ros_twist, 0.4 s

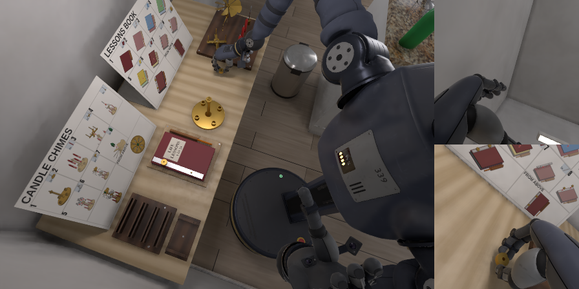R 257 -601 43, 1 -2 -100, 88 -48 2, 15, tips 15 32 124, 23 63 126, 6 60 125, -10 40 58, -21 40 52. L 319 81 620, 16 -70 70, -3 -71 -70, 96, tips 15 12 123, 21 -106 124, 4 -106 125, -13 -107 122, -28 -104 102. Camera 462 65 898, -12 -35 -93, -98 20 6

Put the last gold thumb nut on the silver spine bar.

right_twist: {linear: {x: -0.014, y: 0.204, z: 0.080}, angular: {x: -0.27, y: -0.07, z: 0.38}}
right_gripper: {position: 0.000}
right_thumb: {thumb_x: -0.001, thumb_y: 0.004, thumb_z: -0.001}
right_index: {index_x: 0.000, index_y: 0.000, index_z: 0.000}
right_middle: {middle_x: 0.000, middle_y: 0.000, middle_z: 0.000}
right_ring: {ring_x: -0.002, ring_y: 0.005, ring_z: -0.002}
right_little: {little_x: 0.000, little_y: 0.000, little_z: 0.000}
left_twist: {linear: {x: 0.000, y: 0.000, z: 0.000}, angular: {x: 0.00, y: 0.00, z: 0.00}}
left_gripper: {position: 0.096}
left_thumb: {thumb_x: 0.000, thumb_y: 0.000, thumb_z: 0.000}
left_index: {index_x: 0.000, index_y: 0.000, index_z: 0.000}
left_middle: {middle_x: 0.000, middle_y: 0.000, middle_z: 0.000}
left_ring: {ring_x: 0.000, ring_y: 0.000, ring_z: 0.000}
left_little: {little_x: 0.000, little_y: 0.000, little_z: 0.000}
